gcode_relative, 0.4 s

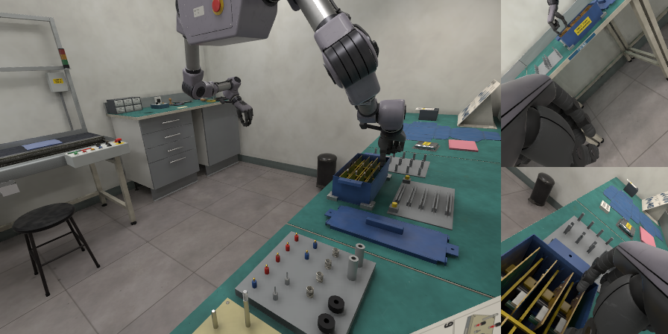R 297 -455 89, 2 0 -100, 99 10 2, 27, tips 15 17 124, 23 76 126, 5 44 74, -11 40 66, -27 38 60. L 407 324 133, 5 -9 -99, 10 99 -9, 8, tips 15 -35 124, 21 -58 125, 5 -58 125, -11 -40 66, -27 -38 59. Base. Camera -670 -659 427, 69 62 -36, 65 -76 -6

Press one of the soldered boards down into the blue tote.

T1 G91 G1 X0.4 Y1.3 Z6.3 A0.0 B0.0 C-0.1 S27.6
T2 G91 G1 X0.0 Y0.0 Z0.0 A0.0 B0.0 C0.0 S8.0
